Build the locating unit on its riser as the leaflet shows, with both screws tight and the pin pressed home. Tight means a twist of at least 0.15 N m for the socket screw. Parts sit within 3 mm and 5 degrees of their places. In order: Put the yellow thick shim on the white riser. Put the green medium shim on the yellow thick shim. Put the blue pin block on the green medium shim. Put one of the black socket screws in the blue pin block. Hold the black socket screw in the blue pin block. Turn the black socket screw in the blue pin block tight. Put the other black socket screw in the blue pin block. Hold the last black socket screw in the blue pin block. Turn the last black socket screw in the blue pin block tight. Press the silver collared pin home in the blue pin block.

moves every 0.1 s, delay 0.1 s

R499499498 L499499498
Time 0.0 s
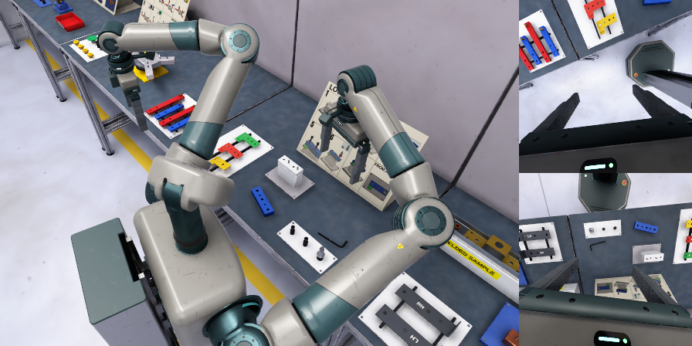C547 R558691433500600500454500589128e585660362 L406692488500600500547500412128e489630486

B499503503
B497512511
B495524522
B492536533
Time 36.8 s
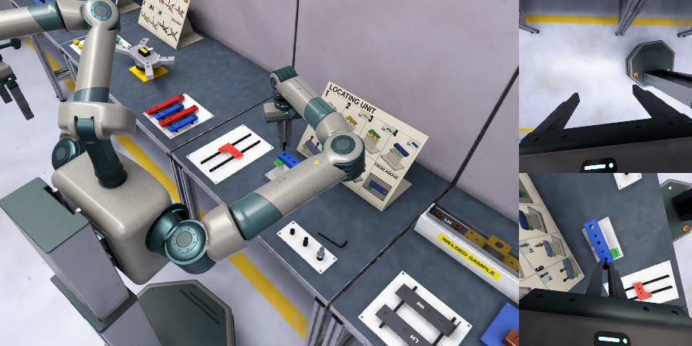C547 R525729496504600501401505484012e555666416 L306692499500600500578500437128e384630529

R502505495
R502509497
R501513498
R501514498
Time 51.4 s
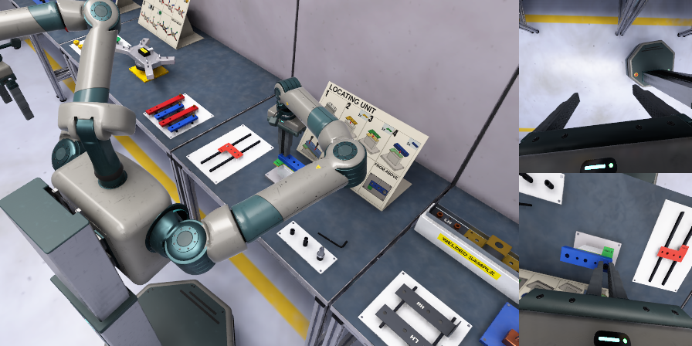C547 R525738495500600500441500581012e556669415 L306692499500600500578500437128e384630529

R501500499500572500500e497490500
R501500499500572500500e496490500
R501500499500572500500e496490500
R501500498500572500500e496489501
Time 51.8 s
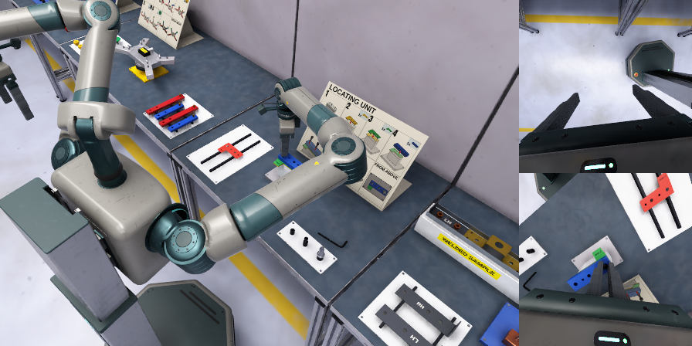C547 R525738495500600500523500597012e555665415 L306692499500600500578500437128e384630529

R500500498500572500500
R500500498500572500500
R500500498500572500500
R500500498500572500500e494486502
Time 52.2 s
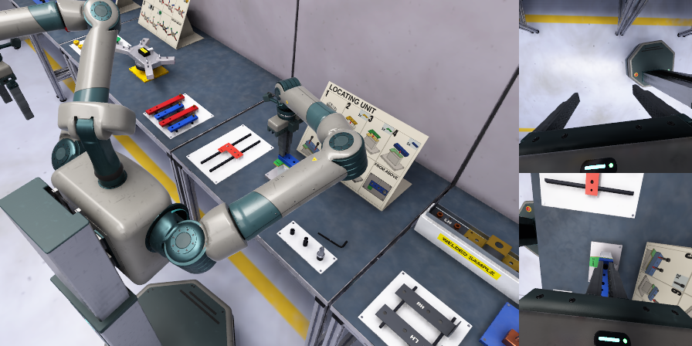C547 R525738495500600500589500547012e554661415 L306692499500600500578500437128e384630529

R500500498500572500500e493484502
R500500498499571500500e492484502
R500499498499571500500e492485503
R499499498499572500500e492485503
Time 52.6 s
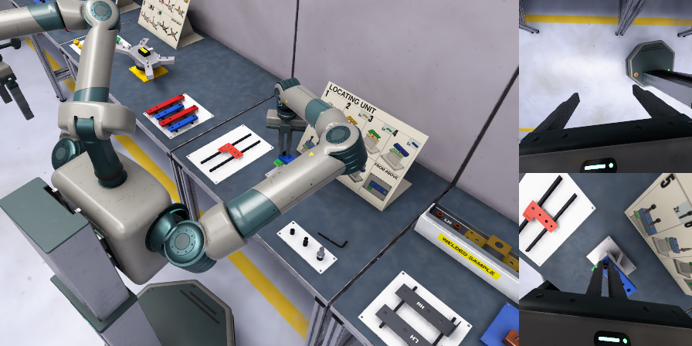C547 R525738495500600500593500464012e552656415 L306692499500600500578500437128e384630529

R499499498500574500500e491484503
R499499498500575500500e490483503
R499499498500575500500e489482504
R499499499500575500500e488481505
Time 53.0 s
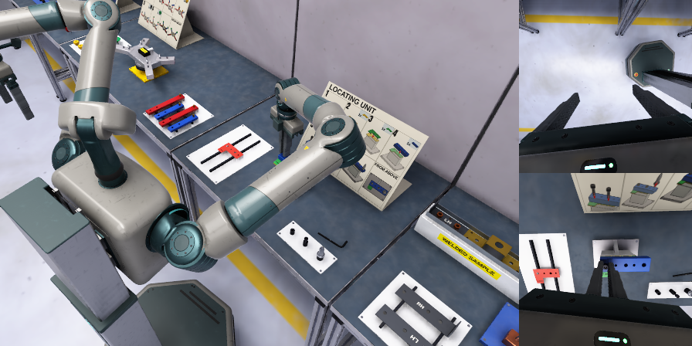C547 R525738495500600500532500405012e549649415 L306692499500600500578500437128e384630529

R500499499500575500500e486481505
R500499499500575500500e485480505
R499499499500575500500e483480506
R499499499500566500500e485481506
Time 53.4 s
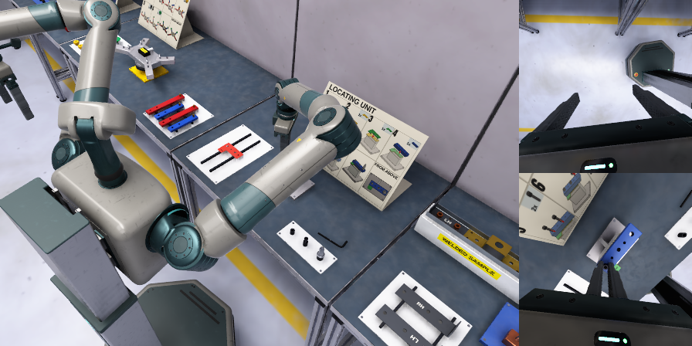C547 R525738495500600500446500416012e544642416 L306692499500600500578500437128e384630529

R500499499500544500500e489488505
hold
hold
hold
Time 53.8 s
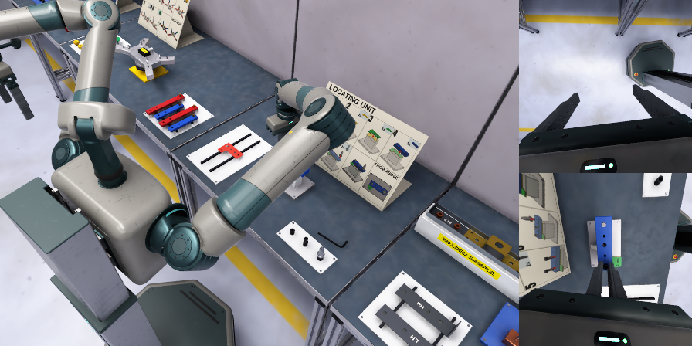C547 R525738495500600500413500451012e541639417 L306692499500600500578500437128e384630529

hold
R500499499500477500514
R500499499500453500510
R500500499500435500500
